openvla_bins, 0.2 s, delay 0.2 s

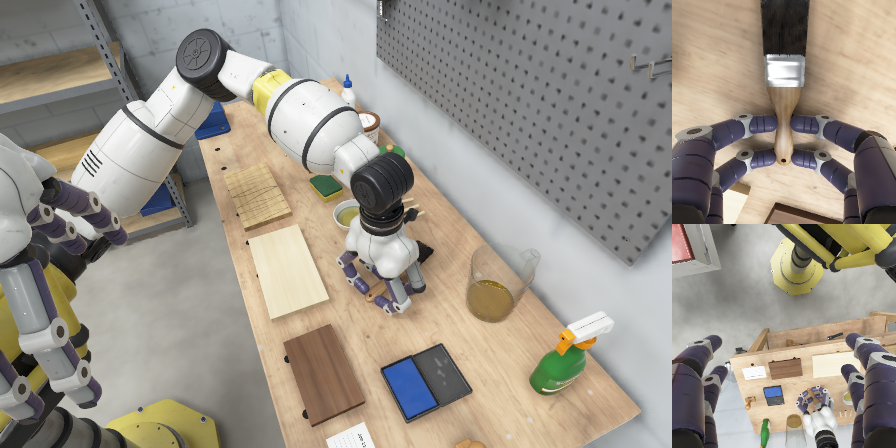R -320 100 488, 7 69 72, -24 -69 68, 202, tips 29 -117 235, 29 116 235, -29 116 235, -29 -116 235. L 105 159 937, 7 69 72, 69 49 -53, 16, tips 30 21 209, 29 -21 209, -29 -24 209, -29 24 209. Camera 788, -7 -69 -72

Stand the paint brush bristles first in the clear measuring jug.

128 128 128 128 128 128 255 128 128 128 128 128 128 128 128 128 128 128 128 128 126 125 128 128 128 1 128 129 129 128 127 129 128 126 129 128 130 129
